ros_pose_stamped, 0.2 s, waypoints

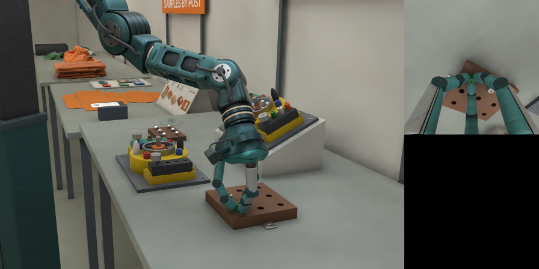R 25 -523 41, 0 0 -100, 64 77 0, 9, tips 0 -14 152, 11 7 153, -10 6 153. Base. Camera -704 -847 400, 84 47 -27, 49 -87 0
pose: {position: {x: 0.0255, y: -0.5230, z: 0.0409}, orientation: {x: -0.338, y: -0.941, z: 0.000, w: 0.001}}
gripper: {position: 0.0089}
thumb: {thumb_x: 0.0000, thumb_y: -0.0138, thumb_z: 0.1523}
index: {index_x: 0.0113, index_y: 0.0065, index_z: 0.1534}
middle: {middle_x: -0.0098, middle_y: 0.0057, middle_z: 0.1529}
base: {forward: 0.0000, left: 0.0000, turn_left: 0.000}

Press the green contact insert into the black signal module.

pose: {position: {x: 0.0253, y: -0.5232, z: 0.0410}, orientation: {x: -0.338, y: -0.941, z: 0.000, w: 0.001}}
gripper: {position: 0.0000}
thumb: {thumb_x: 0.0000, thumb_y: -0.0038, thumb_z: 0.1473}
index: {index_x: -0.0040, index_y: -0.0021, index_z: 0.1438}
middle: {middle_x: 0.0035, middle_y: -0.0019, middle_z: 0.1440}
